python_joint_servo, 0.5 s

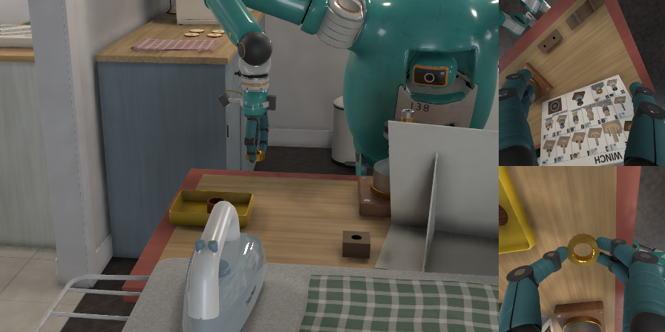R joints 86 122 -88 128 98 -64 -141, 306 -460 89, 0 0 -100, -96 27 0, 35, tips 0 -26 145, 12 26 146, -12 26 146. L joints 117 61 -65 95 -72 106 106, 479 151 304, 0 0 -100, 75 67 0, 126, tips 0 75 145, 12 -74 147, -12 -74 147. Torso joints 436. Camera 1777 -532 610, -93 4 -35, 4 100 0
right.servo_j([1.503, 2.128, -1.533, 2.225, 1.711, -1.115, -2.458])
right.gripper.move(0.035)
right.move_thumb(0.000, -0.026, 0.145)
right.move_index(0.012, 0.026, 0.146)
right.move_middle(-0.012, 0.026, 0.146)
left.servo_j([2.039, 1.072, -1.130, 1.663, -1.249, 1.845, 1.846])
left.gripper.move(0.126)
left.move_thumb(0.000, 0.075, 0.145)
left.move_index(0.012, -0.074, 0.147)
left.move_middle(-0.012, -0.074, 0.147)
torso.move(0.436)

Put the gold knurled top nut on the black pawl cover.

right.servo_j([1.675, 2.094, -1.401, 2.284, 1.818, -1.357, -2.542])
right.gripper.move(0.020)
right.move_thumb(0.000, -0.004, 0.137)
right.move_index(0.012, 0.009, 0.141)
right.move_middle(-0.012, 0.010, 0.141)
left.servo_j([2.042, 1.073, -1.129, 1.663, -1.248, 1.847, 1.846])
